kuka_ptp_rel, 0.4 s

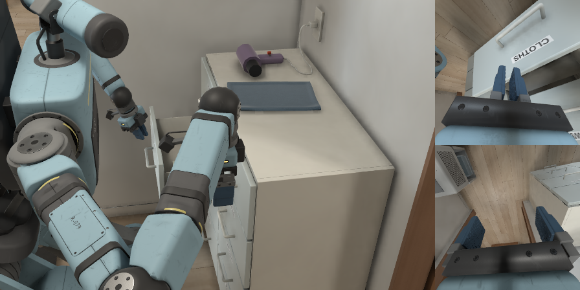R joints 101 71 -79 134 -72 103 -114, 380 -330 1082, 0 0 -100, 0 100 0, 94. L joints 70 99 -130 125 20 -29 20, 255 535 669, 35 -1 -94, 67 70 25, 11. Torso joints 215. Camera 216 -1152 1729, 16 82 -55, 98 -18 2

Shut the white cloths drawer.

R: PTP_REL {A1 0.05, A2 0.03, A3 0.04, A4 0.01, A5 0.07, A6 0.04, A7 0.00}
L: PTP_REL {A1 -1.16, A2 -7.08, A3 -6.47, A4 -5.22, A5 -26.45, A6 2.05, A7 43.24}
L: GRIP(8.5)
